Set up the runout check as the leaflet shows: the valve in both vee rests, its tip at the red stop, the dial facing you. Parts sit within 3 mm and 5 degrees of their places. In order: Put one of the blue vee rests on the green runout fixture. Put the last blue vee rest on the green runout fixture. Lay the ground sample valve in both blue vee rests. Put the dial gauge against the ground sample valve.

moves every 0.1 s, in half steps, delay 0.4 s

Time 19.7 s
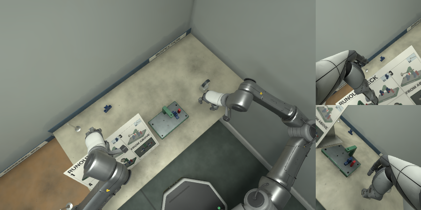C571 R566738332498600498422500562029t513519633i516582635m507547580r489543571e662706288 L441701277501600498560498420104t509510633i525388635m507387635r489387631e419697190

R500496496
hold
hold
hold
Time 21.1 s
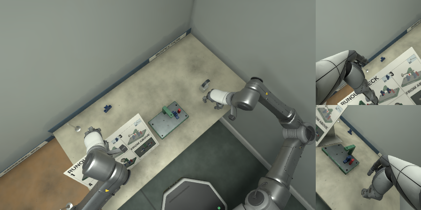C571 R568732332498600498422499563029t513519633i516582635m507547580r489543571e661716289 L441696277500600498560498420104t509510633i525388635m507387635r489387631e419693190

R500458496e496462505 L500458496e501462503
R499462497e496468505 L500464496e501466503
R501464498e494470504 L499464497e501468503
R501460498e496466503 L499460497e501464503
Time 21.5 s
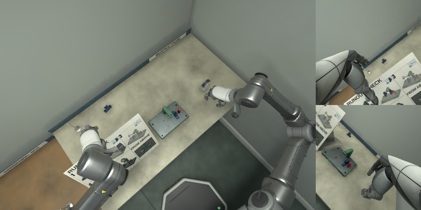C571 R568722332498600498422499563029t513519633i516582635m507547580r489543571e660707289 L441686277500600498560498420104t509510633i525388635m507387635r489387631e420684190

R500460496e496462503 L500460496e501464503
R500460496e496464505 L500462496e501464503
R500464496e494468504 L500466496e501468503
R499460497e494466504 L499460497e501464503
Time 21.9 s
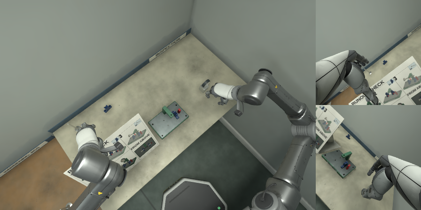C571 R568715332498600498422499563029t513519633i516582635m507547580r489543571e660699289 L441678277500600498560498420104t509510633i525388635m507387635r489387631e420676190

R499454497e494460504 L499454497e501458503
R500450496e496456505 L500452496e501454503
R500454496e496460505 L500456496e501460503
R500460496e496464505 L500462496e501464503
